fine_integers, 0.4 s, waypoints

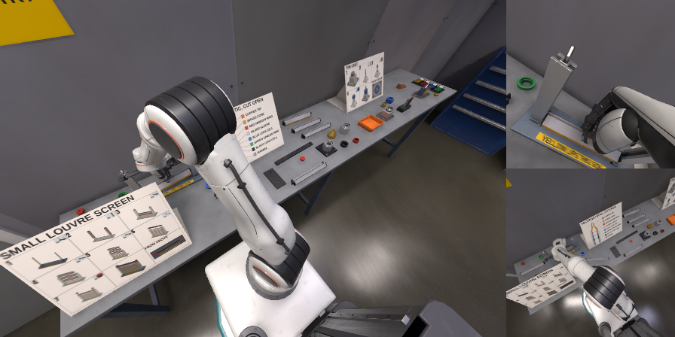R 646 176 70, -2 -2 -100, 100 -9 -2, 0, tips 22 55 177, 33 72 177, 9 74 177, -15 61 80, -31 60 72. Base. Head -34 52. Camera 4 115 778, 51 -34 -79, -56 -83 0
64589,17648,7036,23129,21237,-473,0,2183,5526,17668,3292,7233,17712,854,7446,17686,-1469,6073,7961,-3121,5950,7225,0,0,0,-5923,9068

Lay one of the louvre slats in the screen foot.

64610,17660,5458,23161,21229,-388,60,2516,7617,16914,3104,6466,17402,780,6812,17373,-1505,6117,7947,-3052,5948,7212,15,1,-1,-5920,9067
